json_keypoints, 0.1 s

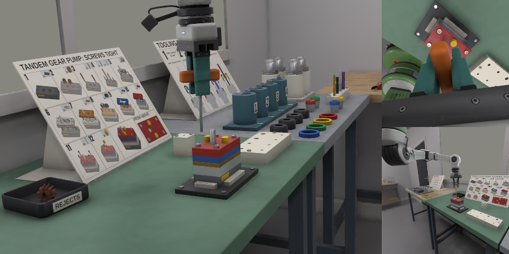R 683 -217 1039, 0 0 -100, 43 -90 0, 21. Base. Camera 612 724 1169, 10 -97 -21, -99 -8 -6
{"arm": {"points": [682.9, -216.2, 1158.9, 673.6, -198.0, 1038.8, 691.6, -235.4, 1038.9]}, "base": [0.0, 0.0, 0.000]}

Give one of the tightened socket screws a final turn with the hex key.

{"arm": {"points": [688.2, -204.2, 1158.5, 680.5, -198.4, 1038.5, 695.8, -211.2, 1038.5]}, "base": [-0.2, 0.0, 0.000]}
